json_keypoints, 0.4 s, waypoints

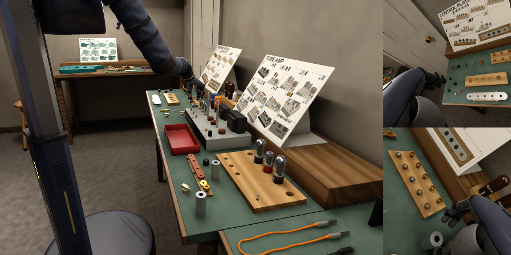R 606 -54 90, 0 0 -100, 100 -1 0, 40, tips 15 19 125, 24 74 125, 6 75 125, -10 40 66, -22 39 59. L 459 330 454, 0 0 -100, -100 0 0, 96, tips 15 12 123, 21 -106 124, 4 -106 125, -13 -107 122, -28 -104 102. Base. Camera -291 -955 450, 64 66 -38, 72 -69 0
{"right": {"points": [606.2, -53.3, 209.6, 575.8, -53.5, 89.7, 635.9, -53.8, 89.5], "thumb": [14.7, 19.4, 124.6], "index": [24.0, 74.4, 125.2], "middle": [6.2, 74.6, 125.1], "ring": [-10.1, 40.3, 66.1], "little": [-21.7, 39.4, 59.5]}, "left": {"points": [459.2, 329.6, 573.9, 401.2, 329.6, 453.9, 517.2, 329.6, 453.9], "thumb": [15.0, 12.0, 123.1], "index": [21.1, -105.7, 124.2], "middle": [4.0, -106.2, 125.3], "ring": [-12.6, -106.9, 121.5], "little": [-28.2, -104.4, 102.2]}, "base": [0.0, 0.0, 0.000]}

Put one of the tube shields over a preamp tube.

{"right": {"points": [600.9, -53.9, 175.6, 571.1, -53.2, 55.5, 631.4, -54.1, 55.7], "thumb": [14.8, 20.0, 124.7], "index": [23.9, 73.5, 125.1], "middle": [6.1, 74.3, 125.3], "little": [-21.6, 39.5, 59.3]}, "left": {"points": [458.8, 329.7, 573.9, 400.8, 329.7, 453.9, 516.8, 329.7, 453.9]}}
